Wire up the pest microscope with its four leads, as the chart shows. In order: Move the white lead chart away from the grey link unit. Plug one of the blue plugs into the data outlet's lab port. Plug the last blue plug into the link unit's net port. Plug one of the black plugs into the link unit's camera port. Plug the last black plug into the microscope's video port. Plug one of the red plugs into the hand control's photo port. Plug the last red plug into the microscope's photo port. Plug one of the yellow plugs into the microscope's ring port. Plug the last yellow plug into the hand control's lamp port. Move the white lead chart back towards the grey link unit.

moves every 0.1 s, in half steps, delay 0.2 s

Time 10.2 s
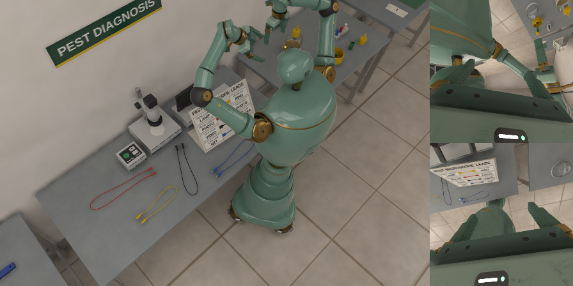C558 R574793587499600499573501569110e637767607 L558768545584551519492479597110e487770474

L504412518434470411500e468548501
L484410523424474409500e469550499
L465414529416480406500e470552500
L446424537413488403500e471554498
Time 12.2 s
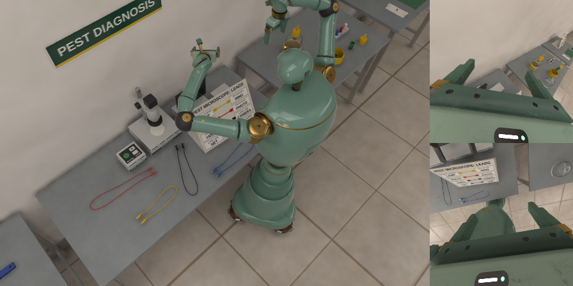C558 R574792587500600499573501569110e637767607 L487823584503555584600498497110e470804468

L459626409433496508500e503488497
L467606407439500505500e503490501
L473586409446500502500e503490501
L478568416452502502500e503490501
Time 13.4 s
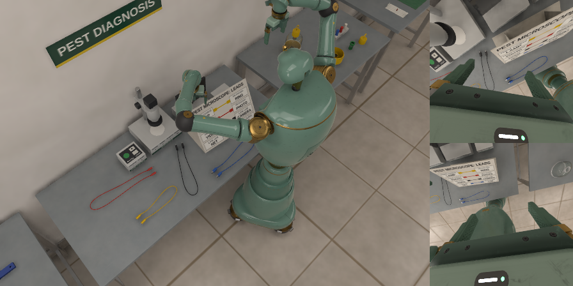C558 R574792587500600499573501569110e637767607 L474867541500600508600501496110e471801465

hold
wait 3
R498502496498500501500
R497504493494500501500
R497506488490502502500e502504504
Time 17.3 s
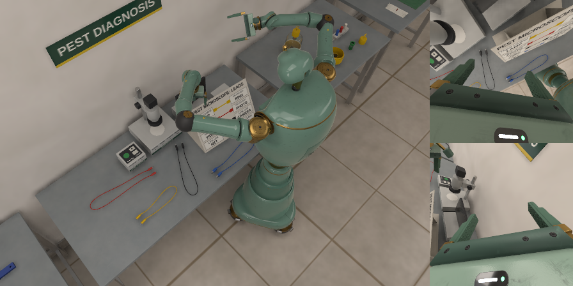C558 R523821623408538499470428563110e646805626 L474867541500600508600501496110e471800465

R566652516489510431500
R573634507491508436500
R578616502493506440500e484508503
R579596500493502444500e484508503
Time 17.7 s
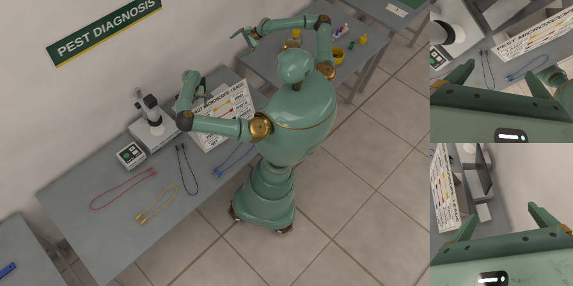C558 R536854627438578501446456572110e642806626 L474867541500600508600501496110e471800465

R575580497493500450500e486504502
R570564495496500456500e486506502
R566550495495498460500
R557538494496498467500
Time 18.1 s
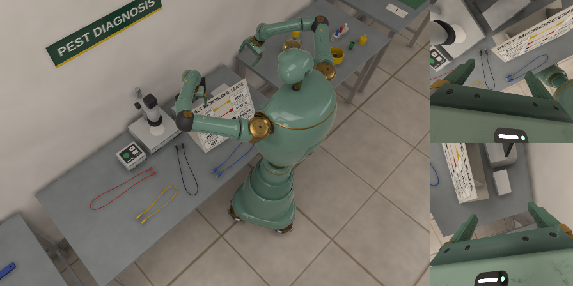C558 R551873627470595497435482574110e640808627 L474867541500600508600501496110e471801465

R547528497497498473500
R536520497497498479500
R525514497498498486500
R517508499499500492500
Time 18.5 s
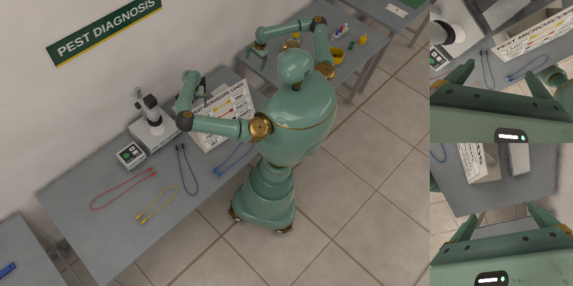C558 R562880626491599494432498573110e638808627 L474867541500600508600501496110e471801465

R508504499500500496500
hold
R500498500
hold
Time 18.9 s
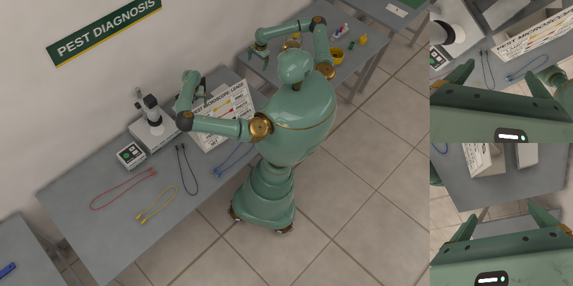C558 R564881626495600493432501573110e638808627 L474867541500600508600501496110e471801465

hold
hold
R490500491492502497492 L488490512501512493492
R477500482484504494474 L476486524502526484476
R461502471475506489500 L464500527502540475500
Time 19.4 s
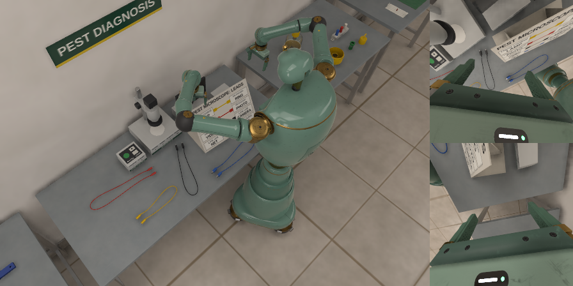C558 R563881625496600491432504573106e636808627 L473866542502600508600499492102e471801466

R448506462467508484481 L458518523501550469485
R441510456460510483500 L459538512498554466500
R441510456460510485488 L467552504495554465484
R451512463466510489500 L487562506493554466500
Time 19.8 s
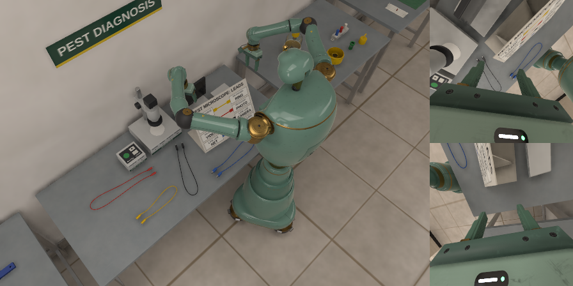C558 R553882618505595468438528573065e620811626 L464870547526596503589477459071e470809476

R464518472472508491494e449548488 L503568512491550469492e527574604
R478518481480506494500e467548491 L512562512489540476500e534576596
R488514488487506495500e482534493 L516550511491528484500e535562574
R494506492492504497500e489520496 L513532505494518492500e527540551
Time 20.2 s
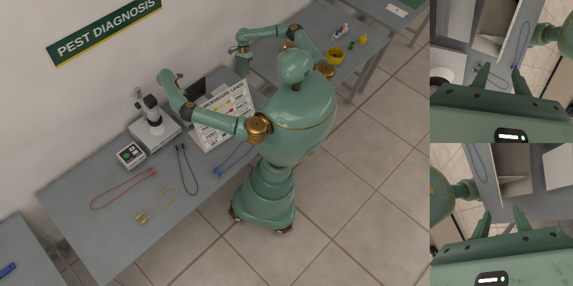C558 R545885612510586449445547569047e609817623 L463882549545588486563457435047e473819492

R498502495e495514498 L507516501497508497500e515522528
R498500496 L502504499497502499500
R499500498500500500503 L500500500498500501503
hold
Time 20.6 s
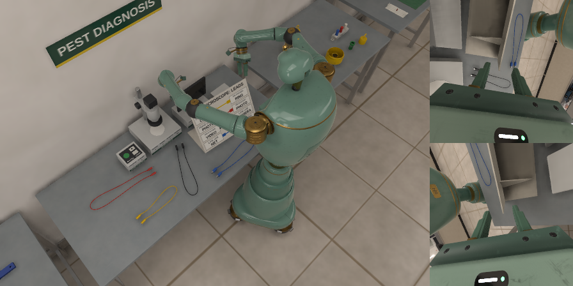C558 R543887611510583445447551568047e606823622 L465888550550584478552450431047e479829504

R502500499500500500496 L500500500501500502496
hold
L501498497500500500500
hold
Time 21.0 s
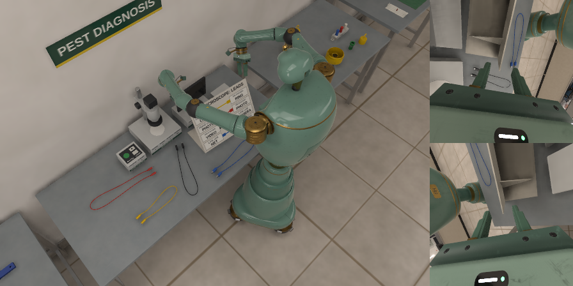C558 R543887611510583445447552568046e606823622 L465888550549584477553451431046e479829504

hold
R503516488e507518501 L512518497
R506536475e514534502 L523538492500502500500e494528476
R508548468500502500500 L529548487e491536471
R508548468 L527544486
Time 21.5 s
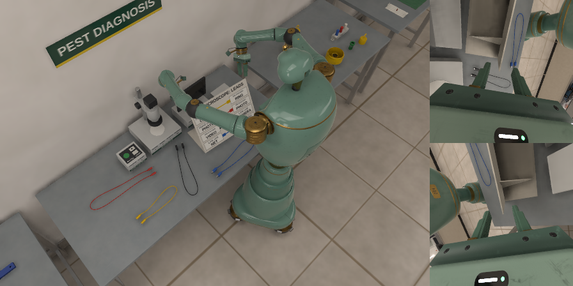C558 R544890609510583445447552568046e608827623 L467891549549584477552451431046e478832502

R504534474 L521532488
R502520484 L513520494
R501508493 L505508498
hold
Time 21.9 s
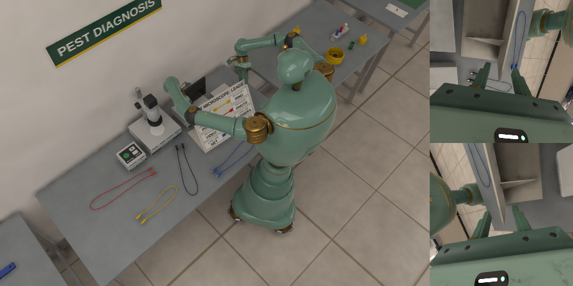C558 R544898603510583445448552568046e608831622 L472899547549584477552451430046e477837497

hold
R502498499500500500460 L502500499500500500460
R502498499500500500460 L502500499500500500460
R500500500500500500460 L502498499500500500471
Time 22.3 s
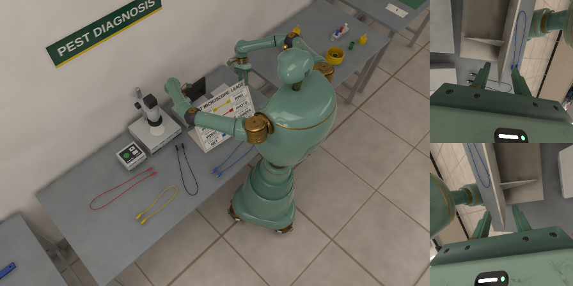C558 R545899603510583445448552568046e609832622 L472900547549584477552451430046e477837497

R500500500500500500486
R501496497 L499494498
R505476496 L503478497
R509458491 L507458492
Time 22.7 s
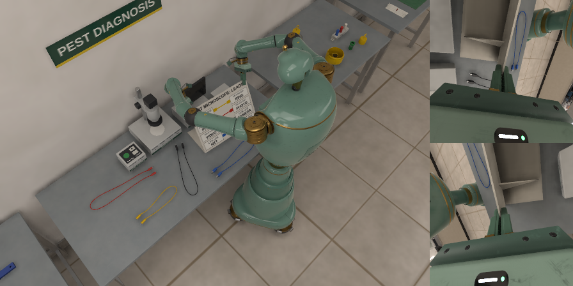C558 R545899603510583445448551568003e609832622 L472900547549584477552451430003e477837497

R520454480 L519454478
R528462470 L528462470
R522476475 L523476474
R513486485 L513486485
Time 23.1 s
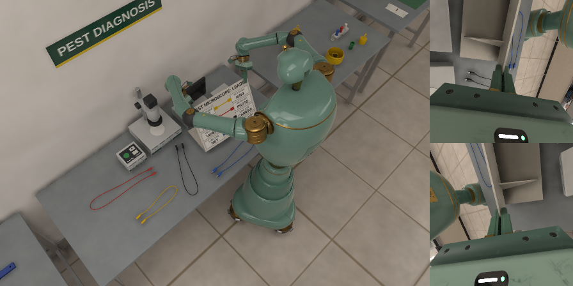C558 R547892600510583445448551568003e614827625 L475893544548584477552451430003e473832489

hold
hold
hold
hold
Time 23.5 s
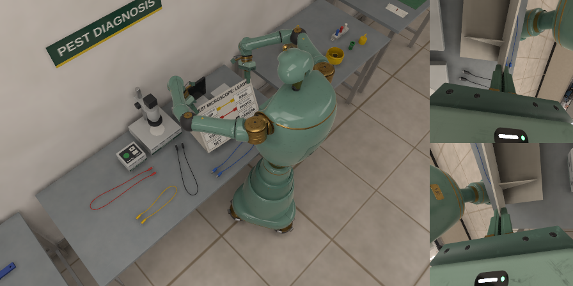C558 R550889598510583445448551568003e616826625 L477890542549584477552451430003e472832487

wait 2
R502498499 L502498499
L502496499
hold
R502496499500500500500
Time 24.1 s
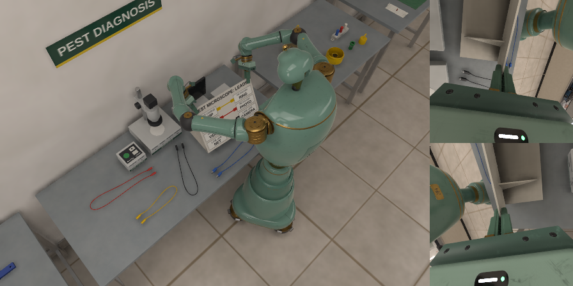C558 R550889597510583445448551568003e616826625 L477890542549584477552451430003e472831487

hold
hold
R522500505 L525498502
R547498512500498500500 L550498508500498500500
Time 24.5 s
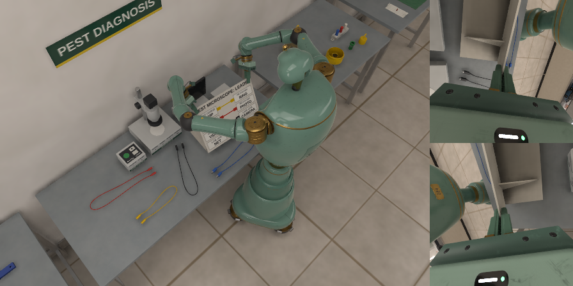C558 R550889598510583445448551568003e616825625 L477890542549584477552451430003e472831487

R570498519500498500500 L573498511499496498500
R580498523500496500500 L587496514499496498500
R586500525 L592496516499496498500
R586500525499496498500 L592498516499496498500
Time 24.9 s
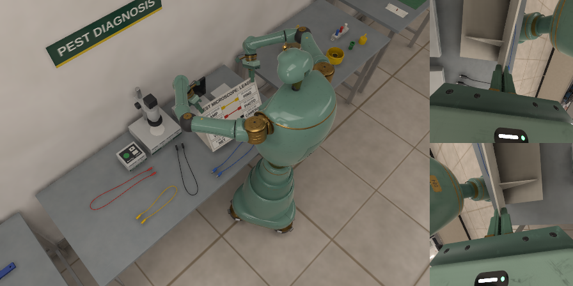C558 R561889601511583446447551568003e628825627 L489890544549585478553451431003e472832485

R586498525 L595498517
R588498524500498500500 L593498517499496498500
R588500524500498500500 L593498517
R586500525499496498500e569490487 L594498515499496498500
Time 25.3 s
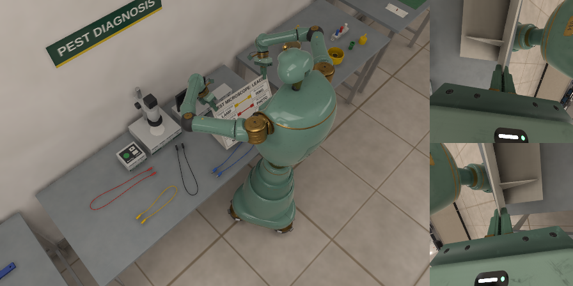C558 R579889607512583446445551566003e645824627 L509890548549585479555451433003e473834489

R586500525499496498500e565488484 L594498515
R583498524 L592498516501496497500
R585498523500498500500 L593498517
R587498523500498500500 L595498517499496498500
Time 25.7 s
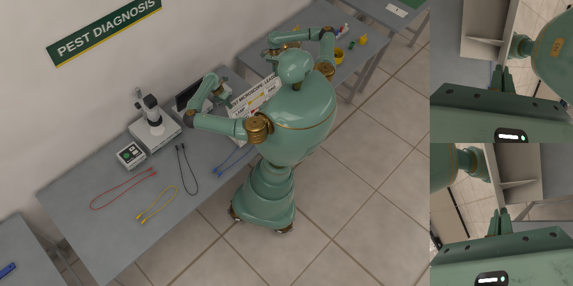C558 R597889612513583446443551565003e660823624 L529890552549585480557451434003e476836496

R586498525499498498500 L595498517
R580502523499496498500 L590502515499496498500
R564518520 L571518512
R545534513 L550534508
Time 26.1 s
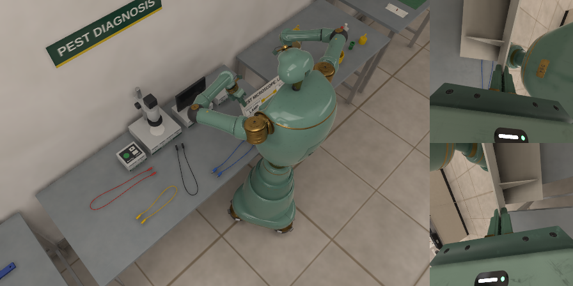C558 R616889618515583446442551563003e673822618 L549890556550585482559451436003e482838506

R523540507500500500500 L526538504
R504536500 L507536501
R499524498 L500524500
R499512498 L499512498
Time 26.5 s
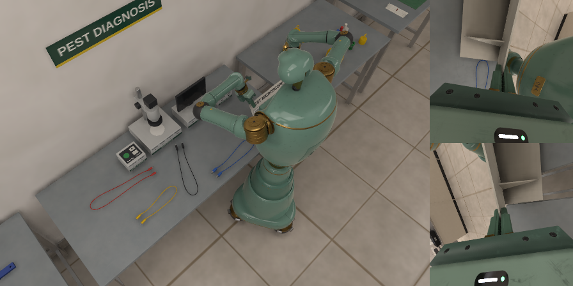C558 R625896621515583447441551562003e675824616 L558897557550584482559451436003e486844510

R499504498 L502504499
hold
hold
hold
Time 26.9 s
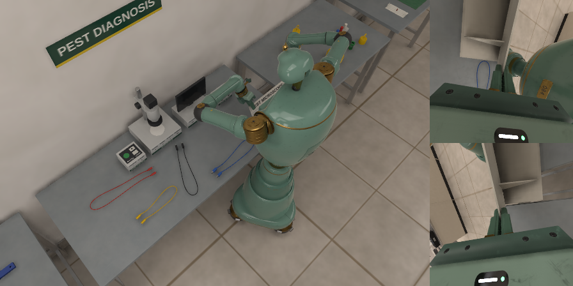C558 R625899621515583447441551562003e675825617 L558900557551584482559451436003e487845510

R499498498500500500540 L499500498499500498540
R499500498500500500540 L500500500499500498540
R499500498500500500535 L500500500500500500529
hold
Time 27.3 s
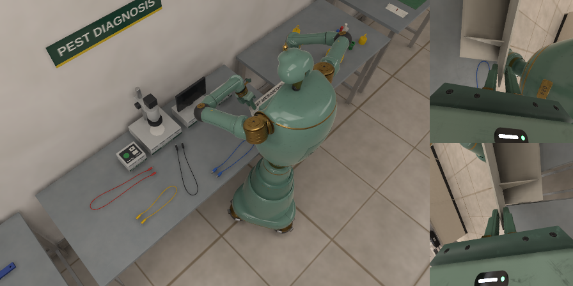C558 R624899620515583447441551562026e675825617 L558900557551584482559450436032e487845510

R499492503 L494488501
R498480510 L478466505
R492464521500502500500 L460456498501490502500
R483450532500504500500 L445464481500474504500
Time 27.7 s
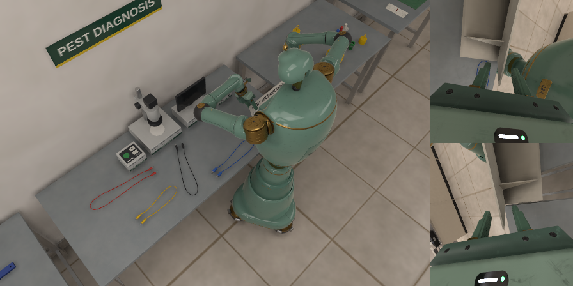C558 R624897621515583446441551562046e675824617 L556897558551584482559451436046e486843509

R463454530505514502503 L436490459500458509503
R439476514511528504500 L437524438499448513500
R422498502513538505494 L443546427498440514493
R417512496515542504500 L445552426495438513500
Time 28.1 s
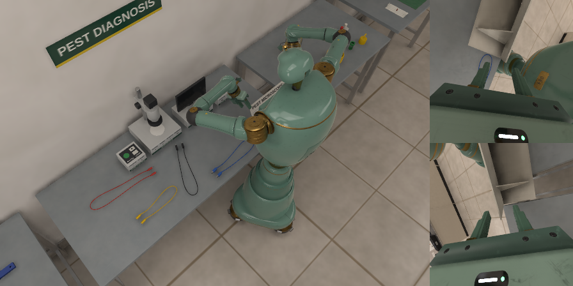C558 R618889627510585448446549568049e673823618 L545894552549587494575454451049e478839499

R417520496514544502500 L447554430492436512500
R418524493516544502500e479496512 L449558435492436512500
R418526493518544501500e473500512 L449562446490434513497
R421528494518544501500e473504512 L453566458490434511500
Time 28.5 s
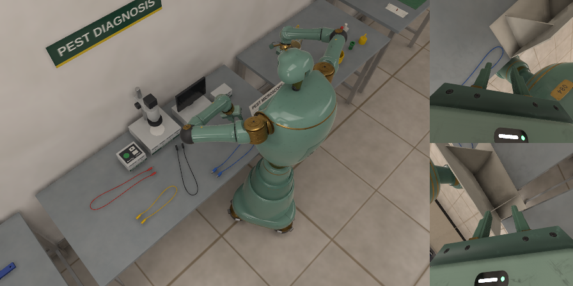C558 R601892626494590456469540586043e669823620 L533905537539591511592462493042e472840474

R423530495515544500496 L456566465489434509500
R425532499516544497500 L458564466486434508500
R425534499516544497500 L457556462485434507497
R428536495515544495500 L458550455486434504500
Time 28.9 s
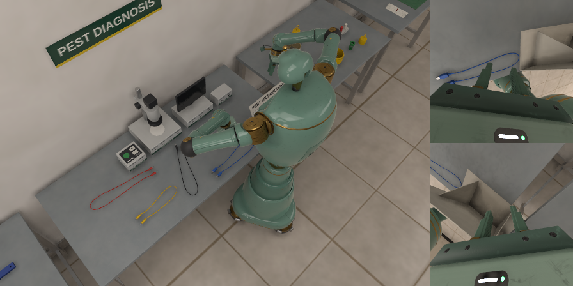C558 R582899625482595474503527596039e659824624 L523921527522596519583471547039e473846457

R429536492515546493500 L461540447486434502500
R430536494515546493500 L462534440485434500500
R432538495514546492496 L463530438486434498497
R434540494513546490500 L465528437486434498500
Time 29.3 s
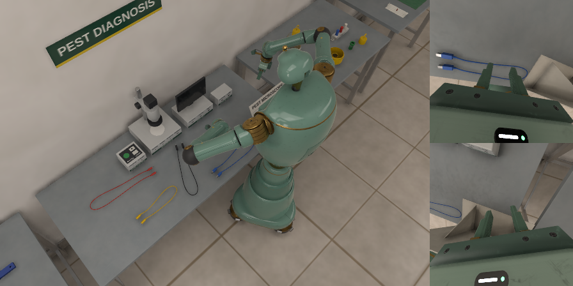C558 R568906624481597488532518593039e648825627 L515930517513598518555478580036e475848450

R438538493512542488500 L465528437487434495500
R447534493509536490500 L467528436488434492500
R458524495507530492500 L467526436488434492497e510478463
R472518497506522495500 L469524440489436490500
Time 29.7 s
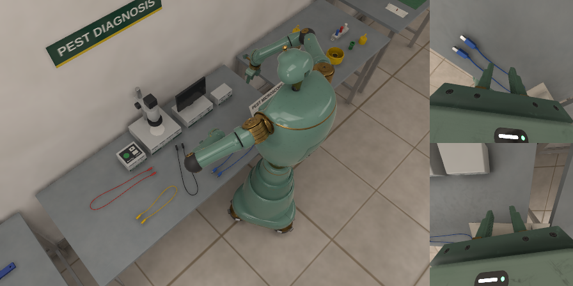C558 R553915623488599503564505577035e624829627 L507937502509599512503488599033e479845437

R481512497503514497503 L469524440491436489500
R490506498 L470526439492434488500
R496500500500502500500 L474524446495442489500
R500500500500502500496 L479518457496454491500
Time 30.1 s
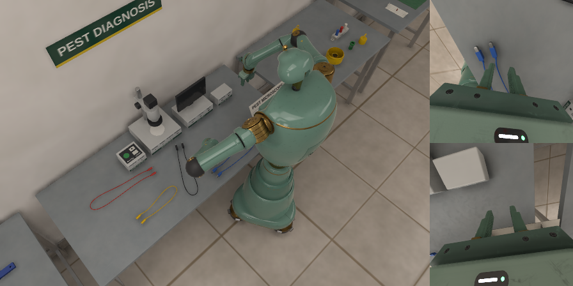C558 R548918623492600506572501569038e616830625 L500942489512599510454496589030e481841430

L485510472498468495503
L491506484501482497500
L496502491499492498497
hold
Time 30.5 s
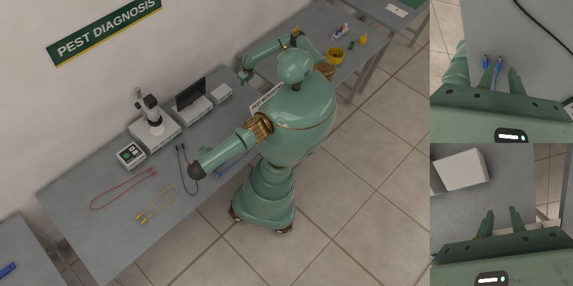C558 R548918623492600506573501568034e616830625 L496945482514598512433500574033e483839426

L500500500500500500500
hold
hold
hold
hold
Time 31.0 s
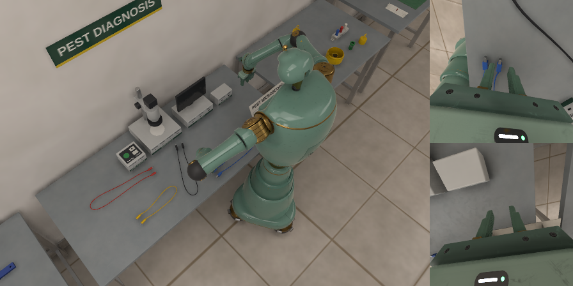C558 R548918623492600506573501568034e616830625 L496946482514598512432501573028e483839426

L504518498500494500500
L505540498500488500500
L506550499500488500500
L507546501
L504532500501496502500
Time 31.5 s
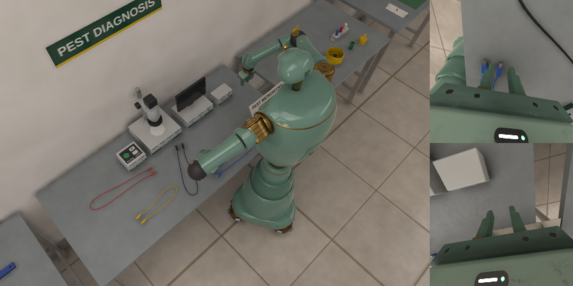C558 R548918623492600506573501568034e616830625 L497951482514598512428501570028e483841427

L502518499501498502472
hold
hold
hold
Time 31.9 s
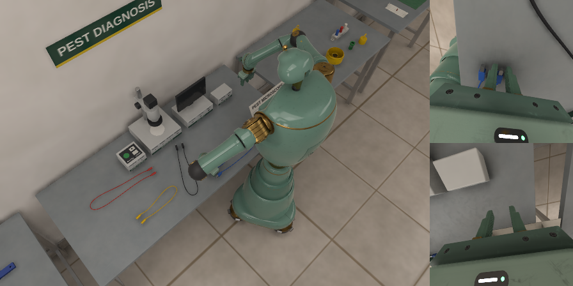C558 R548918623492600506573501568034e616830625 L497958482513598513427500568007e483847430

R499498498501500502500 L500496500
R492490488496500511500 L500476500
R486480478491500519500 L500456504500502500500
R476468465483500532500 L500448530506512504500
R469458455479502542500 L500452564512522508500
